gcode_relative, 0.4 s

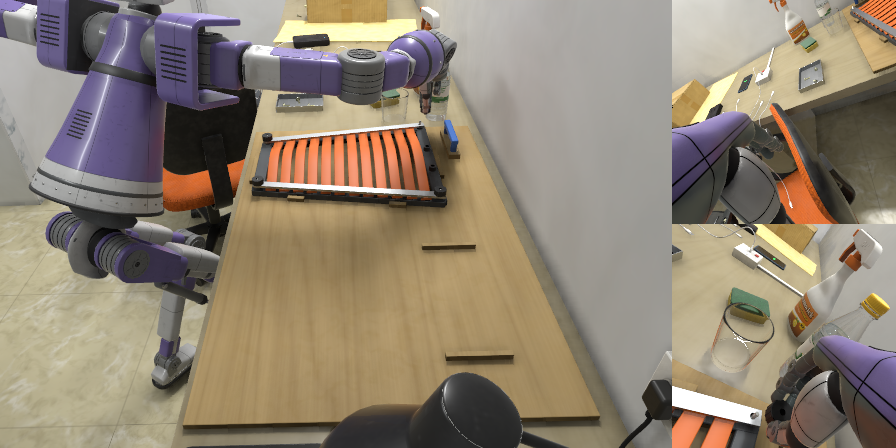R 571 -486 869, 0 -1 -100, 93 38 0, 18, tips 15 30 124, 24 62 125, 6 63 125, -10 43 55. L 298 361 984, 0 1 -100, -83 56 0, 96, tips 15 12 123, 21 -106 124, 4 -106 125, -13 -107 122. Base. Camera -682 -957 1479, 68 42 -61, 51 -86 -3

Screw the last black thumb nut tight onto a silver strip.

T1 G91 G1 X0.0 Y0.0 Z0.0 A0.0 B0.0 C0.0 S2.8
M100 (base) 6.1 -0.4 0.9
